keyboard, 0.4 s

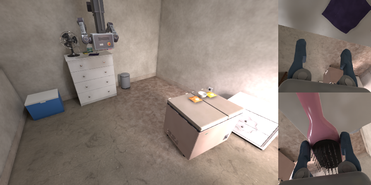R -604 412 2314, 0 100 1, -28 -1 96, 61. L -888 255 2132, 0 100 0, 84 0 54, 72. Base. Camera 1457, 0 51 86, 100 0 0

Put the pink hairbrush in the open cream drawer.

R> a1 r20 s27 e10 x16
